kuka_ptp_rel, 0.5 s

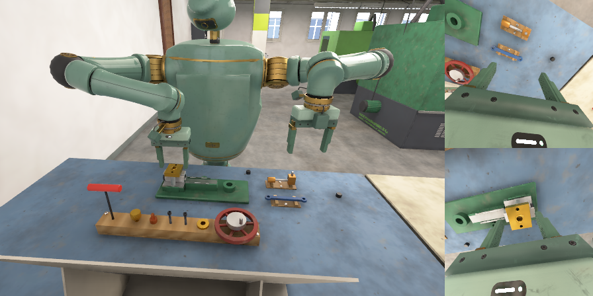R joints 104 31 -105 122 -118 93 61, 372 -100 102, 0 0 -100, 2 -100 0, 67. L joints 122 67 -109 124 135 -107 99, 385 299 188, 0 0 -100, -17 99 0, 90. Torso joints 345. Base. Camera 953 88 473, -88 -5 -46, -7 100 2

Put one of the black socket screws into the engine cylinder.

R: PTP_REL {A1 3.57, A2 -10.39, A3 -2.14, A4 -22.39, A5 9.21, A6 -1.97, A7 -50.35}
R: GRIP(41.6)
L: PTP_REL {A1 -0.06, A2 -0.05, A3 0.00, A4 -0.02, A5 -0.07, A6 0.06, A7 -0.01}
